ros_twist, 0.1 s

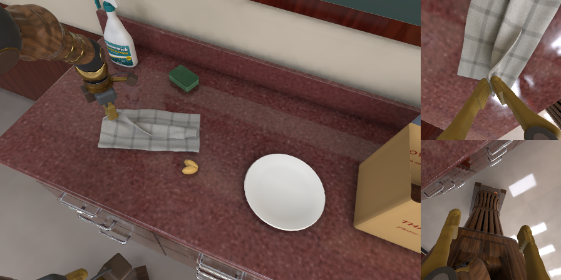R 299 19 1143, 0 -1 -100, 0 -100 1, 100. L 395 509 962, -1 0 -100, 20 -98 0, 2. Camera 443 -20 1574, 25 47 -85, 92 -39 6

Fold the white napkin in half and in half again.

right_twist: {linear: {x: 0.000, y: 0.000, z: 0.000}, angular: {x: 0.00, y: 0.00, z: 0.00}}
right_gripper: {position: 0.100}
left_twist: {linear: {x: 0.008, y: 0.043, z: -0.045}, angular: {x: 0.00, y: 0.00, z: 0.00}}
left_gripper: {position: 0.006}
